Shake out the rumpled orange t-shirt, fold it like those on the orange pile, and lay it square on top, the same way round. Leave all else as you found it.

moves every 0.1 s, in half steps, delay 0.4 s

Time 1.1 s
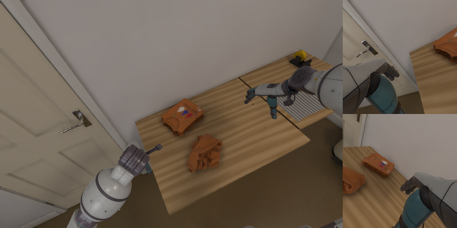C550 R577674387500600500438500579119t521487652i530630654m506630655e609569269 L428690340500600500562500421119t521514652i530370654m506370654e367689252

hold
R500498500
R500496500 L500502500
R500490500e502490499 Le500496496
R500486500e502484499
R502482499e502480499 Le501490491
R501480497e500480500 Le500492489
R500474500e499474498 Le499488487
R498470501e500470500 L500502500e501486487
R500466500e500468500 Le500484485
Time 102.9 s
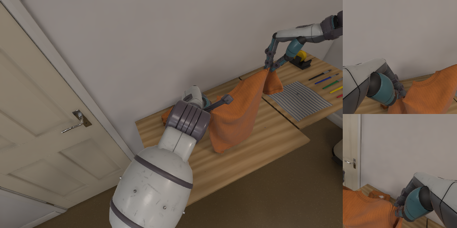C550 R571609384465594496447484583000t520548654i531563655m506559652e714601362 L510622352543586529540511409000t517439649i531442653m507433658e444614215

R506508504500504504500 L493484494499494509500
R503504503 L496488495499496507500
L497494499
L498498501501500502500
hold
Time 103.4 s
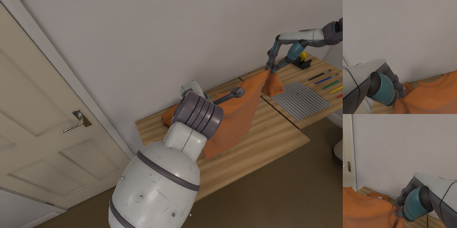C550 R573613386460592497452482586000t520548654i531562655m506559652e718605360 L505615350529590532546516412000t517439649i530444653m508433658e444612217

hold
R500500500
hold
hold
hold
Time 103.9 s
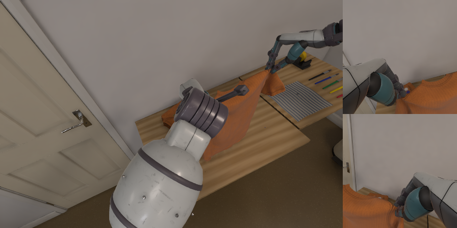C550 R574613386459591497454482587000t520548654i531562655m506559652e719606360 L505613349525591532547518413000t517439649i530444653m508433658e444611218

hold
hold
hold
hold
hold
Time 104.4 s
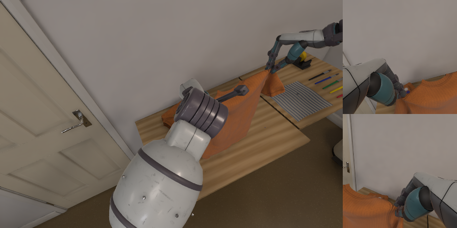C550 R574613386459591497454482587000t520548654i531562655m506559652e718606360 L505613349525591532546518413000t517439649i530444653m508433658e444611218

hold
hold
hold
hold
hold
hold
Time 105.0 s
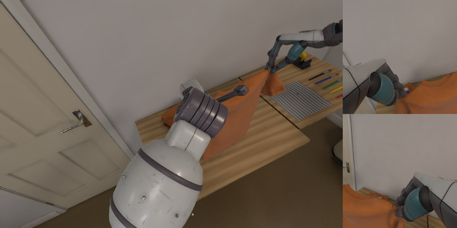C550 R574613386459591497454482587000t520548654i531563655m506559652e718606360 L505613349525591532546518413000t517439649i530444653m508433658e444611218

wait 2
R502480499 L500482500
R502458499 L500460500
R502440499e494466500 L501442497e501480519
R502434499e490462502 L503438497e503478523
R502426499e487462501 L503432497e500480528
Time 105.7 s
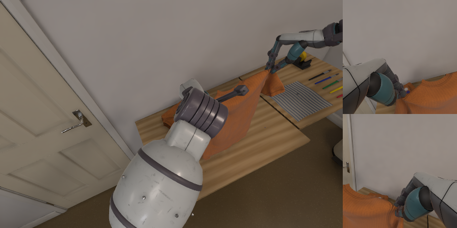C550 R574613386459591497454482587000t520548654i531563655m506559652e718606360 L505613349525591532547517413000t517439649i530444653m508433658e444611218

R499422503e482464503 L500430500e502478532
R493414509e474458506 L492418507e505472539
R487408516e464454508 L487410516e506468547
R477406524e452450510 L480406525
R471414529 L475412529
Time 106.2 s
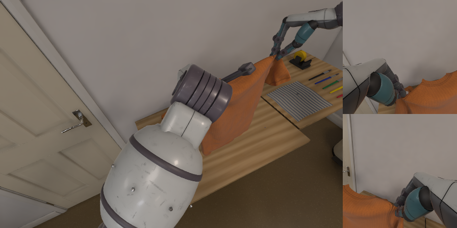C550 R574596386459591497454482587000t520548654i531563655m506559652e716598360 L505597349526591532547518413000t517439649i530444653m508433658e444607223

R478450522 L482446520
R493498505 L495496504
R519590477 L514592477
R537662457e578584484 L527664455
R531632464e564562483 L523632461
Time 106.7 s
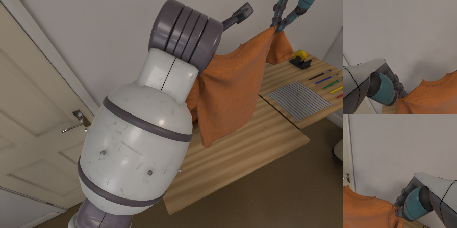C550 R569574391459591497453483587000t520548654i531563655m506559652e706586362 L501574354526591532546517413000t517439649i530444653m508433658e446599235

R509532486 L507532486
R477406522 L481408518e504468543
R456338546 L464338538e513442592
R464366534 L473368530e513450576
R488470509 L495470509e504486522
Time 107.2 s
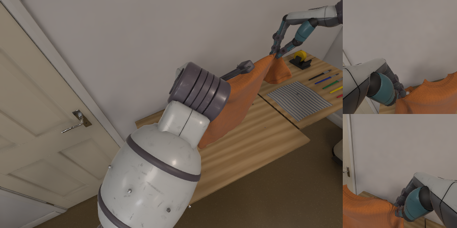C550 R574596386459591498454481587000t520548654i531563655m506559652e715597361 L504597348525591533547518413000t517439649i530444653m508433658e444607223

R518594475 L523594476e492532447
R537666453 L540670454e486560400
R532634461 L534638461e491544418
R512550482 L515554483e498516468
Le500500494
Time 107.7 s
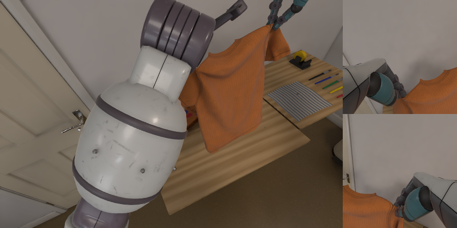C550 R567575392460591497453483587000t520548654i531563655m506559652e703585363 L499576353526591532546517413000t517439649i530444653m508433658e446599236

hold
hold
hold
hold
hold
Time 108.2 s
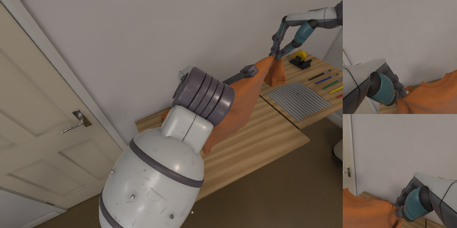C550 R572597385459591497454482587000t520548654i531563655m506559652e715597361 L505599347525591532547518413000t517439649i530444653m508433658e444607221

hold
hold
L498500501
hold
hold
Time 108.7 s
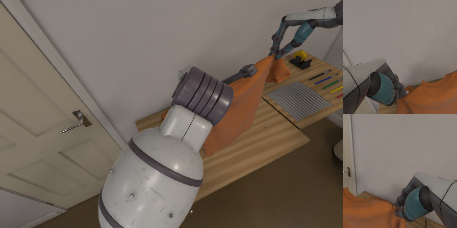C550 R572597385459591497454482587000t520548654i531563655m506559652e715597361 L505599347525591532546518413000t517439649i530444653m508433658e444607221

hold
hold
hold
hold
hold
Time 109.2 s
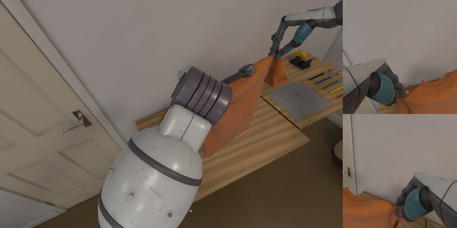C550 R572597385459591497454482587000t520548654i531563655m506559652e714597361 L505599347525591532546518413000t517439649i530444653m508433658e444607221

hold
hold
hold
hold
hold
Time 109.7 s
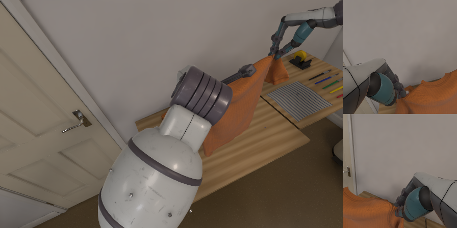C550 R572597385459591497454482587000t520548654i531563655m506559652e714597361 L505599347525591532546518413000t517439649i530444653m508433658e444607221

hold
hold
hold
hold
hold
hold
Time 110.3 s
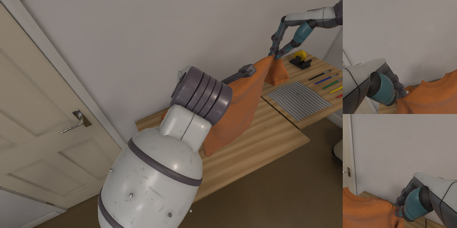C550 R572597385459591497454482587000t520548654i531563655m506559652e714597361 L505599347525591532546518413000t517439649i530444653m508433658e444607221

hold
hold
hold
hold
hold
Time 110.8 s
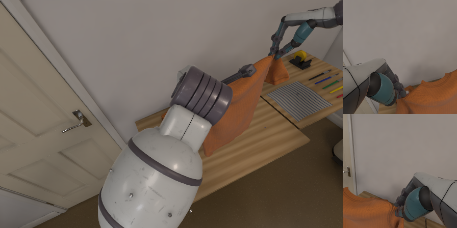C550 R572597385459591497454482587000t520548654i531563655m506559652e715597361 L505599347525591532546518413000t517439649i530444653m508433658e444607221

hold
hold
hold
hold
hold
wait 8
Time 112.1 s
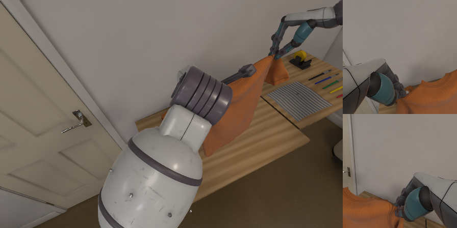C550 R572597385459591497454482587000t520548654i531563655m506559652e715597361 L505599347525591532546518413000t517439649i530444653m508433658e444607221

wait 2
B501500500
B508498497
B522494491
B536490486
B543488484
B538489486
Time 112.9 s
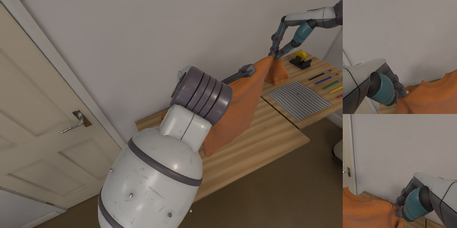C550 R572597385459591497454482587000t520548654i531563655m506559652e714597361 L505599347525591532546518413000t517439649i530444653m508433658e444607221

R500502506498500501500 B523493491
R500490485
hold
hold
hold
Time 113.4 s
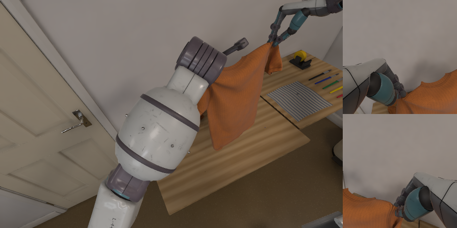C550 R579599409459591498458483589000t520548654i531563655m506559652e720597374 L510600374527592530542517411000t517439649i530444653m508433658e443607246

hold
hold
hold
hold
hold
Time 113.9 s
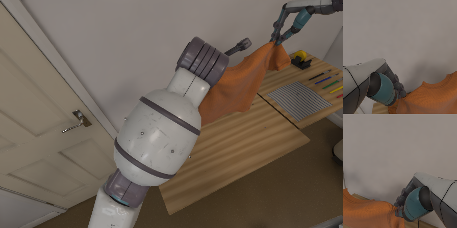C550 R579596405459591499458482589000t520548654i531563655m506559652e720597375 L510598370527591531542518411000t517439649i530444653m508433658e444607248

hold
R500502504 L500502504
hold
hold
hold
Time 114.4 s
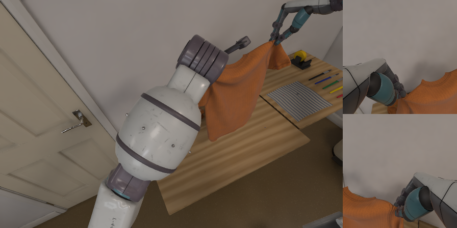C550 R580596406459591499458482589000t520548654i531563655m506559652e721597375 L510598371527591531542518411000t517439649i530444653m508433658e444607249

hold
hold
hold
hold
hold
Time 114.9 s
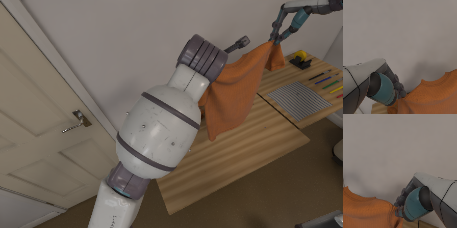C550 R580597407459591499458482589000t520548654i531563655m506559652e720597375 L510599372527591531542518411000t517439649i530444653m508433658e444607249

hold
hold
hold
hold
hold
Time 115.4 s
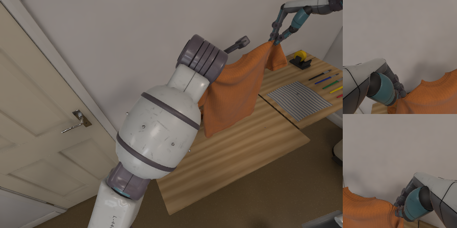C550 R580597407459591499458482589000t520548654i531563655m506559652e720597375 L510599372527591531542517411000t517439649i530444653m508433658e444607249

hold
hold
hold
hold
hold
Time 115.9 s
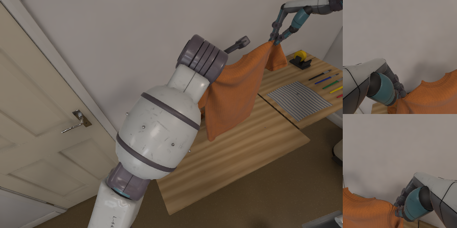C550 R580597407459591499458482589000t520548654i531563655m506559652e720597375 L510599372527591531542518411000t517439649i530444653m508433658e444607249

hold
hold
hold
hold
hold
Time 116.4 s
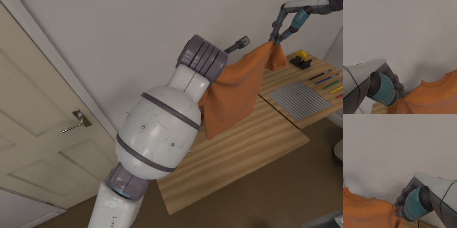C550 R580597407459591499458482589000t520548654i531563655m506559652e720597375 L510599372527591531542518411000t517439649i530444653m508433658e444607249

R496502491 L493500503500504500500
R493502481501502502500 L484500504500506500500
R487502468501504504500 L474500506500508500500
R485502458501506504500 L470498510500512500500
R483504451501506504500 L468500511500514500500
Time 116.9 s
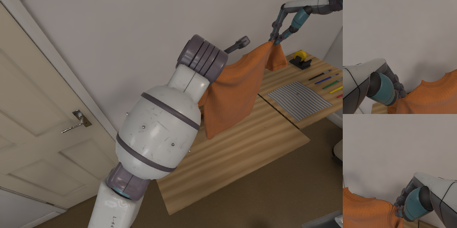C550 R580597406459591499458482589000t520548654i531563655m506559652e720597375 L510599372527591531542518411000t517439649i530444653m508433658e444607249

R479504448501506504500 L461504511501516502500
R477506442502506506500e485488506 L458504513501518502500
R477506438502508506500 L457504515501520502500
R478506434502508506500 L457504515500520500500
R474504431501508504500 L457502515500520500500
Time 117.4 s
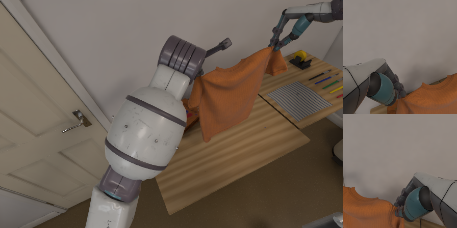C550 R576598397456590502463480590000t520548654i531563655m506559652e719596376 L503599374530591527532517407000t517439649i530444653m508433658e443608246

R472504429501508504500 L458502513501520502500
R472504429501508504500e452472515 L461504511501520502500
R469506433501508504500e444472516 L463504510501520502500
R466508436500508504500e436474517 L468502511500520500500
R464508441499508503500e427472516 L473504507498518501500
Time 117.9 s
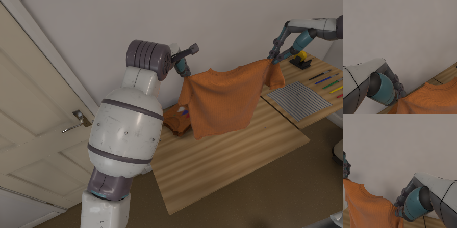C550 R570599380452587507470476592000t520548654i531563655m506559652e713593378 L492599377533592522514518403000t517439649i530444653m508433658e443610245

R465508445501508502500e430466513 L476508505498516501500
R467504449500508500500e424464509 L483504500501516502500
R468506446500508500500 L488506498499518503500
R466506442502508499500 L492502497499518503500
R464508443502508499500 L492504497498518501500
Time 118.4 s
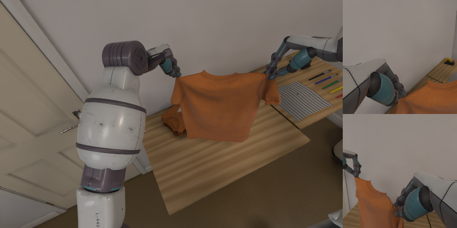C550 R561601363449585511478474594000t520548654i531562655m506559652e697586382 L484601379535592515497517402000t517439649i530444653m508433658e443611247

R460508443501508497500e408446492 L490506496498518501500
R457510442501508497500e414416474 L488508496498520501500e501498513
R454508439504508499500e416392456 L490508496499520503500
R455508436504508499500e416382441 L492506497499518503500
R456510438501510497500e413396440 L494510496496518501500
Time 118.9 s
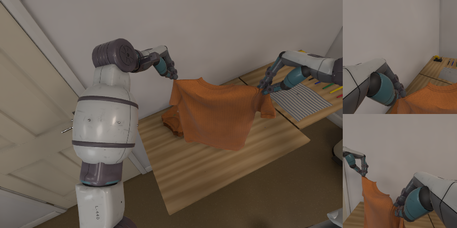C550 R552602349450585516486473595000t520548654i531562655m506559652e676578384 L481602378536593509481517403000t517439649i530444653m508433658e444612251

R458512444501510497500e407428447 L495510498496518501500
R458512448501508497500e413444449 L494512500497518503500
R458512450501508497500e410464454 L496514501497516503500
R464510454502510499500e411492471 L496512500496514501500
R472510457504510499500 L495510498496512501500
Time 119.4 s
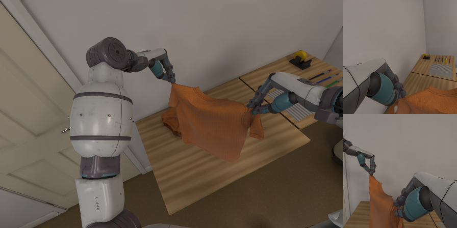C550 R541605333453585522493471596000t520548654i531562655m506559652e653552373 L478604377535593501464515408000t517439649i530444653m508433658e444612255

R476510467502508499500e440482464 L496512500497510503500
R479514474502508499500e453476463 L497514499497510503500
R486514482500508500500e463482467 L499514498497506503500
R493514488500508500500e475478469 L501514502497504503500
R501516497499508498500e488478475 L504520505497502503500
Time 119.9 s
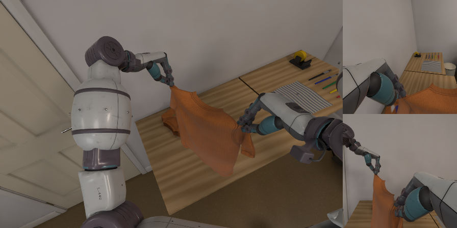C550 R531608321456585528501469595000t520548654i531562655m506559652e630545363 L477608377533594494452511413000t517439649i530444653m508433658e445613259

R509520507497510499500e499478481 L510522509497500503500
R519528516495510498500e511482489 L519530514498500505500
R526532522492508497500e518492501 L526532522498500505500
R532534526491508495500 L531536529498500505500
R536538531489510494500 L534540532498500505500
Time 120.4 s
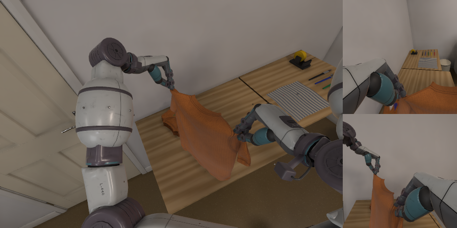C550 R529613318459586531507469595000t520548654i531562655m506559652e622539354 L477612377530595490447508415000t517439649i530444653m508433658e445613262

R538542535489510494500 L537544533498500505500
R538542536489510494500 L539542534498500505500
R539544534489510494500 L544544534498500505500
R539544532490510496500 L545546532499500507500
R538542530491510495500e528522526 L545544532
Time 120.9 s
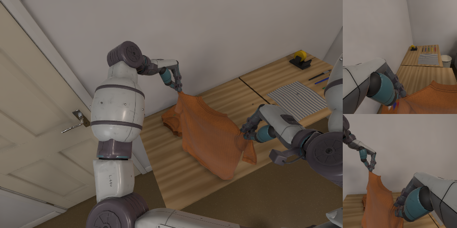C550 R537622324465589527515476596000t520548654i531563655m506559652e626539356 L484622383526596488447503415000t517439649i530444653m508433658e446616266

R535542529491510495500e527520524 L541544533500498504500
R538544530490510496500 L541548533499498507500
R542548535490510497500 L542552535499500507500e512506534
R545554538490510497500 L543556539498500505500
R546556540490512497500 L544556540498498505500
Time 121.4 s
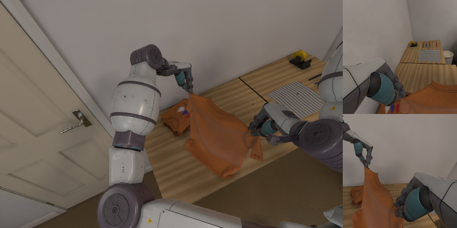C550 R547634333471593522522484596000t520548654i531563655m506559652e633547365 L495634392521597486447499415000t517439649i530444653m508433658e448619274

R546558540488512498500e544538530 L546556540500498506500
R543560539488512498500 L547558537500500506500
R543558539488512498500 L551556536500500506500
R543560539488512498500 L554560539499498507500
R545560542488512498500 L553560541499498507500
